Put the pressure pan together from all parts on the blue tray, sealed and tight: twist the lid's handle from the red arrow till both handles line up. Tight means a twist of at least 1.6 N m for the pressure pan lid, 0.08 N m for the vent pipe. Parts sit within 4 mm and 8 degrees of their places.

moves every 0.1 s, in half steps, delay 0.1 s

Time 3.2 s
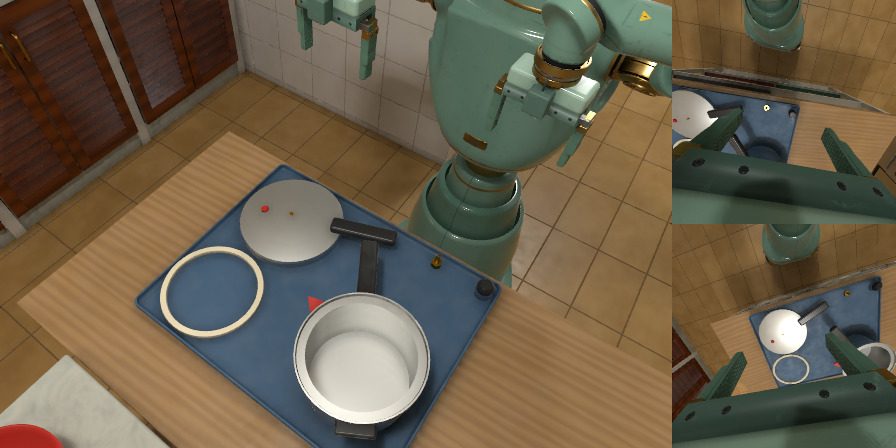C554 R501620416501600500577499436110e490581485 L575635385501600500578499437110e643589363

hold
R501498501 L501500501 B501500500
B503501500
R500500500 B507503500
B511504500
B513505500
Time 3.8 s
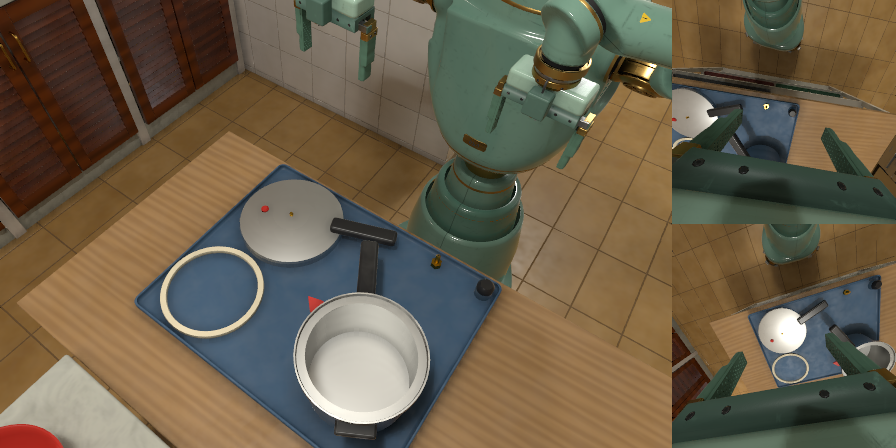C554 R500620413501600500577499436110e489581483 L575635382501600500578499437110e642589360

B516507500
B519508500
B521508500
B523508500
B524509500
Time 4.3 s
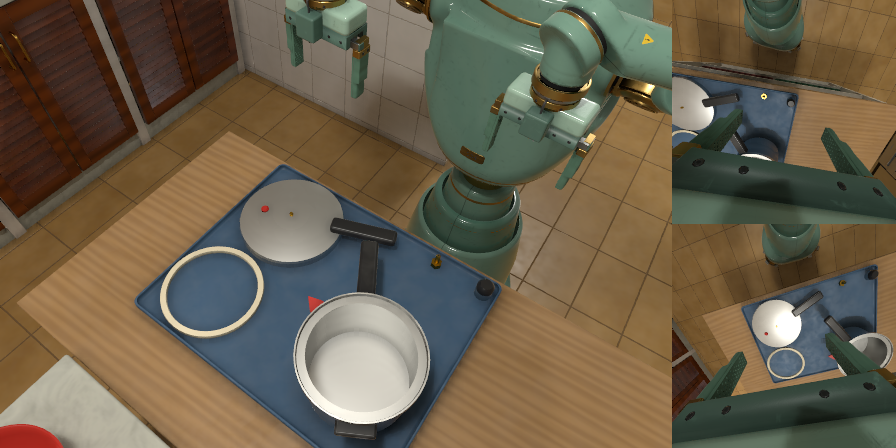C554 R496620402501600500577499436110e485581472 L571635371501600500578499437110e639589349

B525510500
B525510500
B525510501
B524509501
B523509500
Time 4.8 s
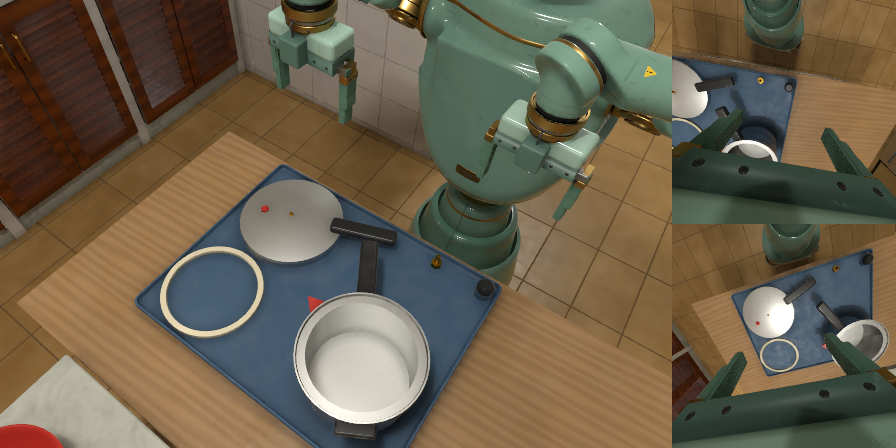C554 R492620388501600500577499437110e481581458 L566635357501600500578500438110e634589336

B522509500
B520507500
L501498501 B517506500
B514506500
B511504500
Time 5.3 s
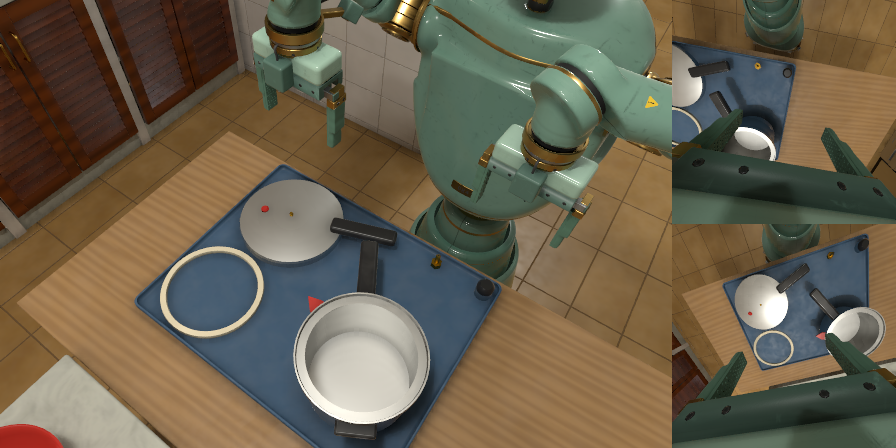C554 R488620377501600500577499437110e478581448 L563635347501600500578499438110e631589325

B507503500
B504502500
hold
hold
hold
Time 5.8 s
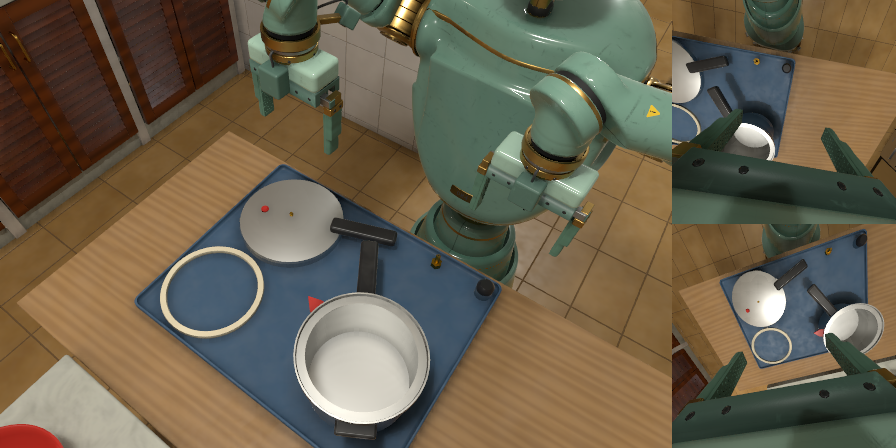C554 R488620376501600500577499437110e477581445 L562635345501600500578499438110e630589323

R496506501500512500500 L497506503497504503500
R489518502500528500489 L491516502494512505474
R477534504500552500500 L481530506490522509500
R468550507500576500480 L475542511486530515468
R463560506500592500500 L471554513485536519500
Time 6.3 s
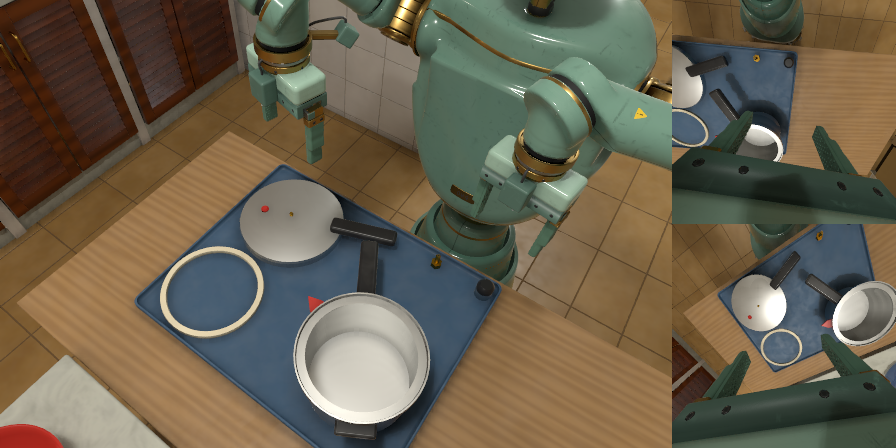C554 R483627377500600500548499412090e473586447 L559641346493600493568500427060e628593321

R460564506500600500490 L468560512485540522476
R460566506500602500500 L468560515486542523500
R460566506500604500490 L466560519487542525476
R461566508499604501500 L465558521490542528500
R461568508499604501491 L465556521491544529489
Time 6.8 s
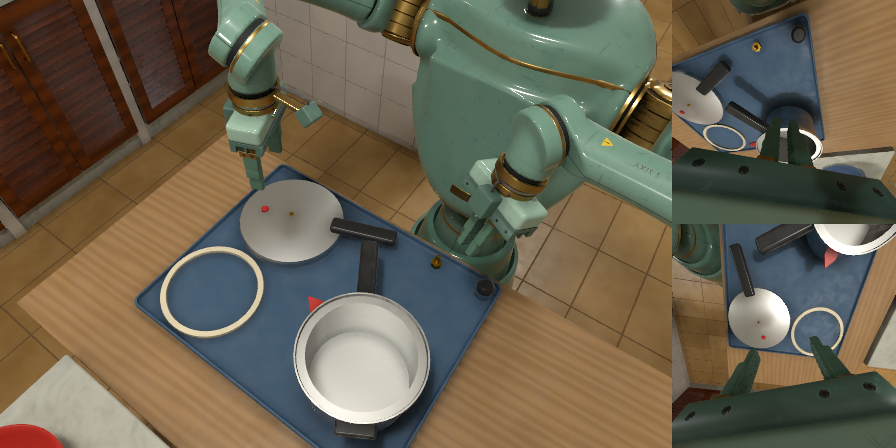C554 R472645378500600499455499411070e465598450 L549658351468594489535500406012e625611314

R460566506500602500500 L466556519493542528500
R457566506500602500490 L466558519496540528500
R459568505500604500500 L469554520497538527500
R461566505500604500490 L475548520499534523500
R464564505501604501500 L484534515499524517500
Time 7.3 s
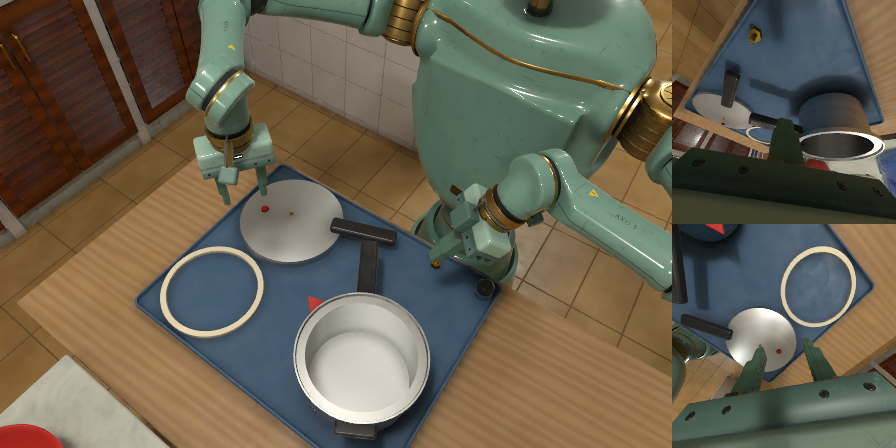C554 R461664379500600500401500487041e460611452 L541673356445583501498500400000e629634312

R463566506500604503495 L491520508501516513500
R461564508499602501500 L496510504
R460564509500604500500
R460566509500604500500
R461566508500602503500
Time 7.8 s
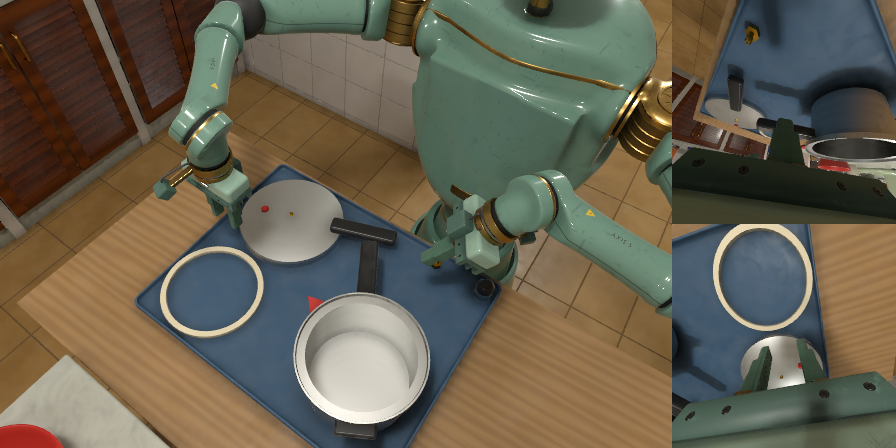C554 R450682382500600501434499576036e458623453 L539676357440580506491500400000e631639313

R464562508500596503500
R470556508500586500500
R477540504499562501500
R489524502499538501500
R496510501500518500500
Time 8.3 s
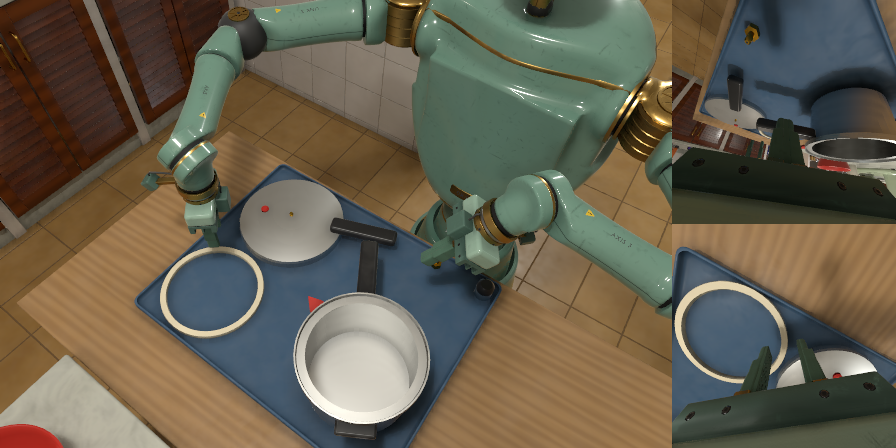C554 R442696383500600501497499600036e458632453 L539676357440580506491501400000e631639313

hold
hold
hold
R501500501
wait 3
R501512499499502501500
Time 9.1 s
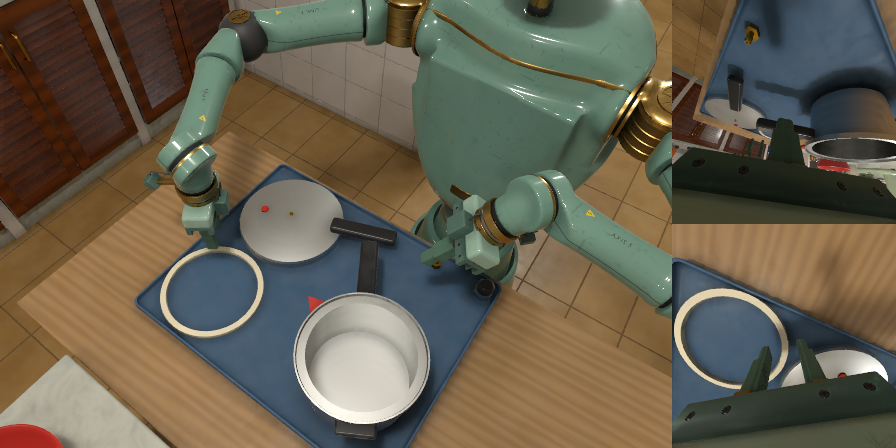C554 R442696383500600501499499600036e458632453 L539676357440580506491501400000e631639313

R503528500
R501542501
R500546500
R500536500
R500520500
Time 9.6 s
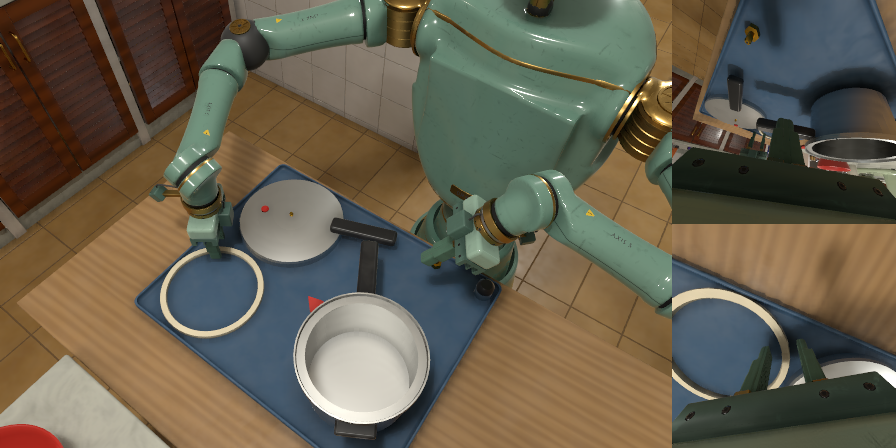C554 R442706383500600501500499600036e459638452 L539676357440580506491501400000e631639313

R500506500
hold
hold
R501500501500500500464
hold
hold
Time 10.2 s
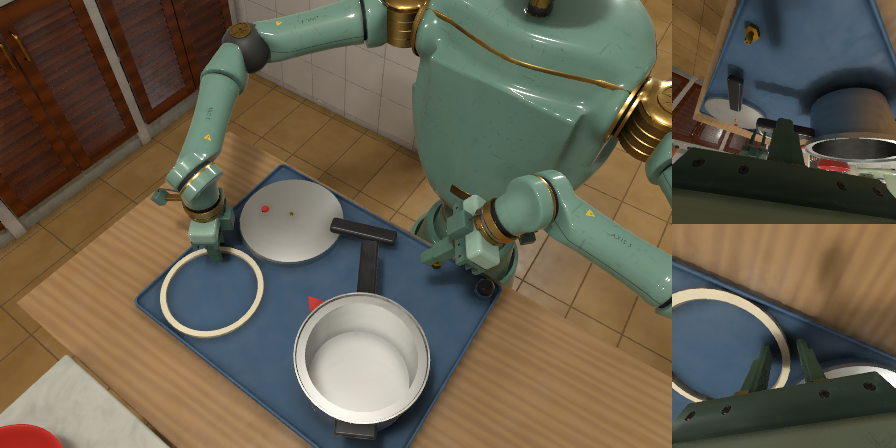C554 R442707383500600500500500600015e459638452 L539676357440580506491501400000e631639313

hold
hold
hold
R501486501
R500472503
R500450503
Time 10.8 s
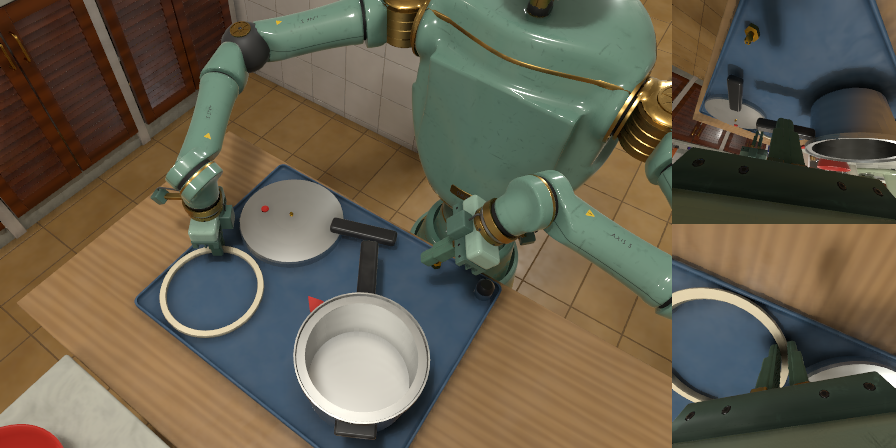C554 R442704383500600501500499600011e458637453 L539676357440580506491501400000e631639313

R500438500
R503446500
R503464500
R501482501
hold
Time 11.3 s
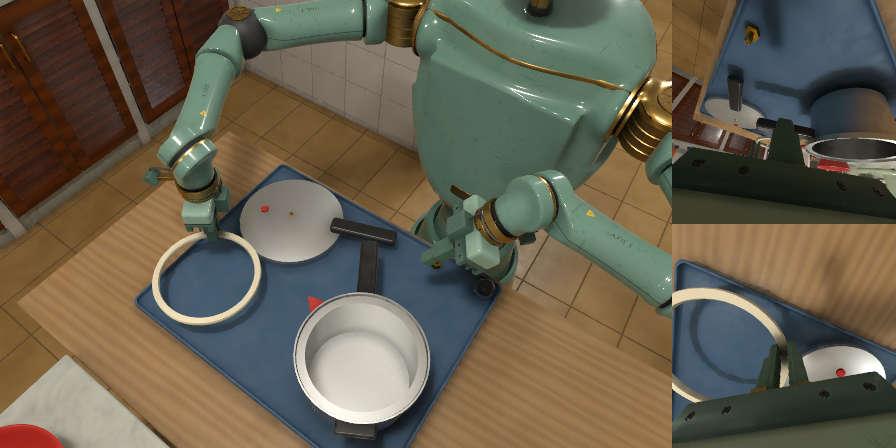C554 R443693383500600501500499600011e458631454 L539676357440580506491501400000e631639313

hold
R507488493
R518474487
R534452478500498500500
R550432469
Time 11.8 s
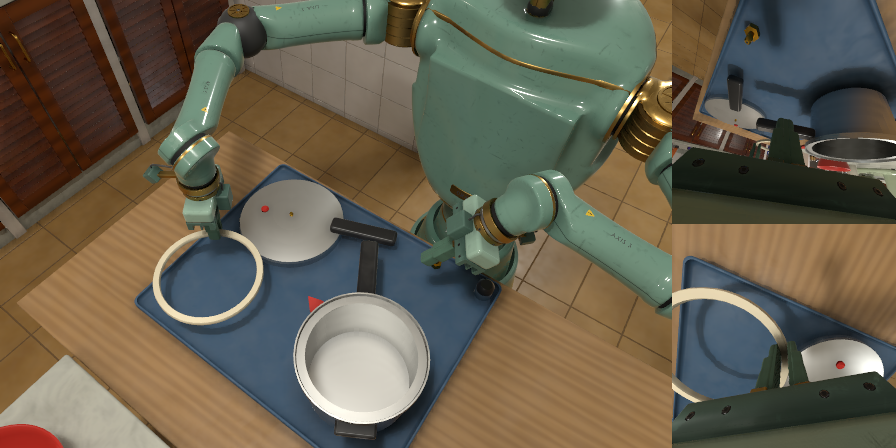C554 R446688380500600501499499600011e458628452 L539676357440580506491501400000e631639313

R560422462500498500500
R565420458500496500500
R569434454
R578454449500498500500
R587474444500496500500
